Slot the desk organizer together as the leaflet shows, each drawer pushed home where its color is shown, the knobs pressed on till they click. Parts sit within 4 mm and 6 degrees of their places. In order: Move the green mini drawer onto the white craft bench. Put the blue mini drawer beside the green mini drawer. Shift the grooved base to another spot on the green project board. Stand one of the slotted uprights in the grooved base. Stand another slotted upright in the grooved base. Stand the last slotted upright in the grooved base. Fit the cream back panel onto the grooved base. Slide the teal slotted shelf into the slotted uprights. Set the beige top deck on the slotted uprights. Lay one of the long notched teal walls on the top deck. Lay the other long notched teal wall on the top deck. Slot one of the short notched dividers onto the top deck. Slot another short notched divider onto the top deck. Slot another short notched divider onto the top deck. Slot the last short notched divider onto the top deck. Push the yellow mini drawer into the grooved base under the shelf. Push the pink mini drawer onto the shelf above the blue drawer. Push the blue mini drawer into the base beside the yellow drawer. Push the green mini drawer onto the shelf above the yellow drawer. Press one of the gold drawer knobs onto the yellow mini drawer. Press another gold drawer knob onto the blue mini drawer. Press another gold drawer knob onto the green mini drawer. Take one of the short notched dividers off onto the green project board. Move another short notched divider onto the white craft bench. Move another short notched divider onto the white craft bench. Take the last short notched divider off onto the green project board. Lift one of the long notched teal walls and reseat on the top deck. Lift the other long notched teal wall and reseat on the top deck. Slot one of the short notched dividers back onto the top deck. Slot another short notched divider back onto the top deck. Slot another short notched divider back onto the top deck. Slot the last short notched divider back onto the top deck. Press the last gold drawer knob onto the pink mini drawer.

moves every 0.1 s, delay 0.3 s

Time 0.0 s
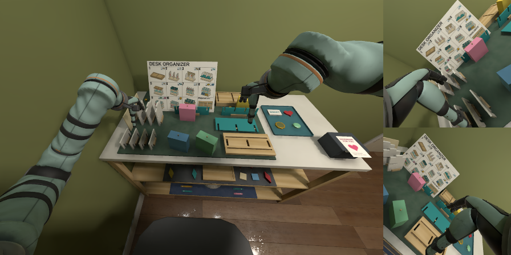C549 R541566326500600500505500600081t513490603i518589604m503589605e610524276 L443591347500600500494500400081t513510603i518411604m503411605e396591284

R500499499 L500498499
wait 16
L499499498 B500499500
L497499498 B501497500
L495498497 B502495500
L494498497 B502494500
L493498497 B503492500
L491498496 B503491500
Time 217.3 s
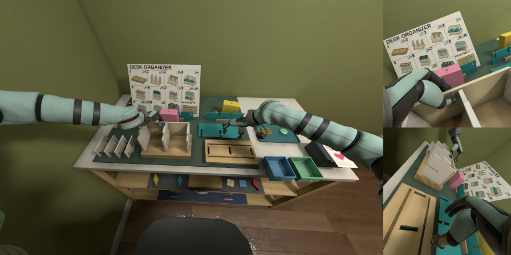C549 R545618341499600500416499555055t512506604i517573605m503573605e613567275 L463614356542590506509502400001t513469604i518456606m503454605e393538295

L500498499
hold
hold
hold
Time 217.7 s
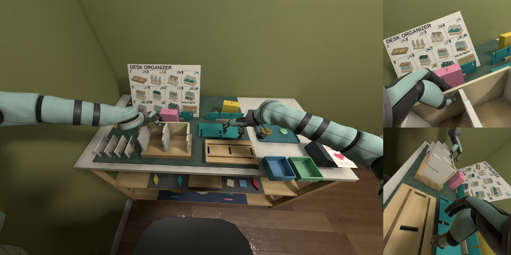C549 R545618341499600500416499555055t512506604i517573605m503573605e613567275 L463615357543590506509503400001t513469604i518456606m504454605e392539295

hold
hold
L500499499t504485495i499511496m500507497
Lt502494498i499504498m500503499
Lt500501500i499500500m500499500
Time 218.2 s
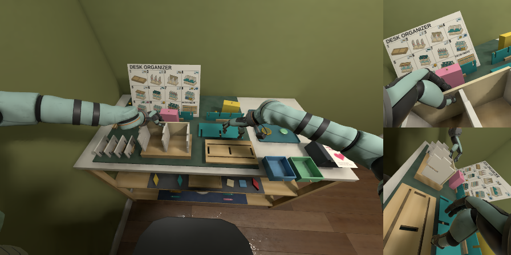C549 R545618341499600500416499555055t512506604i517573605m503573605e613567275 L463614356543590506509502400001t513469604i518456606m504454605e392538295

Lt500501500i500499500
Lt500501500i500498500m500498500
Lt500502500i500498500m500498500
Lt500504500i500495500m500496500
Lt500508500i500488500m500492500
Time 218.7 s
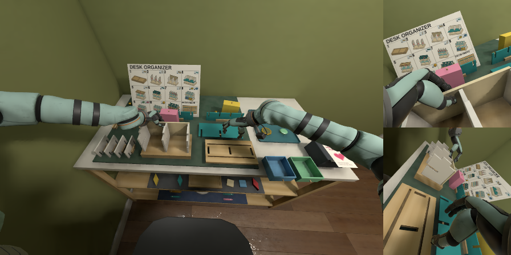C549 R545618341499600500416499555055t512506604i517573605m503573605e613567275 L462614356543590506509502400005t513471605i518455606m504453605e392538295

Lt500506500i500490500
Lm499495500
Lt500501500
hold
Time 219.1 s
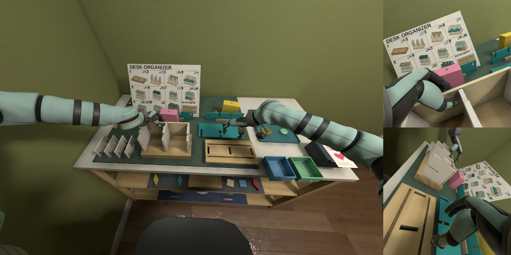C549 R545618341499600500416499555055t512506604i517573605m503573605e613567275 L463614356543590506509502400017t513476605i518447606m504447605e392538295

hold
hold
hold
hold
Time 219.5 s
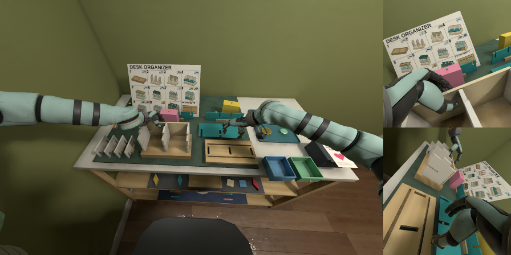C549 R545618341499600500416499555055t512506604i517573605m503573605e613567275 L463614356543590506509502400023t512478605i518443606m503443605e392538295

L500497499
L499494499
L499491499
L498487498
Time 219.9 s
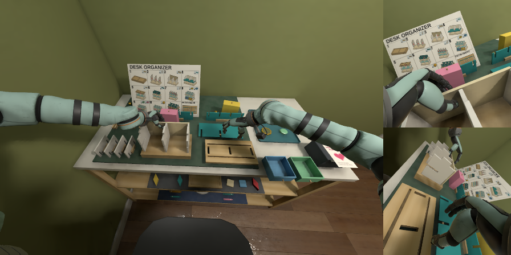C549 R545618341499600500416499555055t512506604i517573605m503573605e613567275 L463614356543590506509502400023t512478605i518443606m503443605e392538295

L497483498500499500500
L498480499500498500500t500501500i500499500m500498500
L497480500500496500500
L497480501500493500500m500499500
